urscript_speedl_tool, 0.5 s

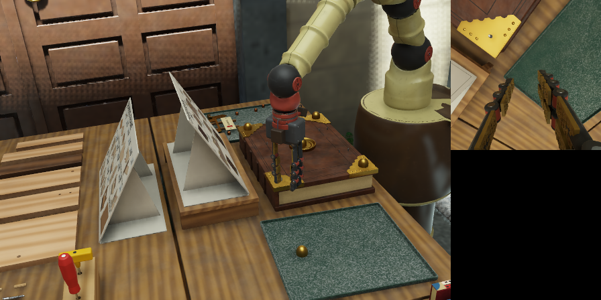R 113 701 1157, 0 100 1, 81 0 -59, 42. Base. Camera 1720, -3 46 89, 100 7 0

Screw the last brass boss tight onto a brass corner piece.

speedl(in_tool([-0.119, 0.118, 0.006, 0.00, 0.02, -0.72]), a=5)
rq_move(173)
set_base([0.000, 0.000, 0.000])
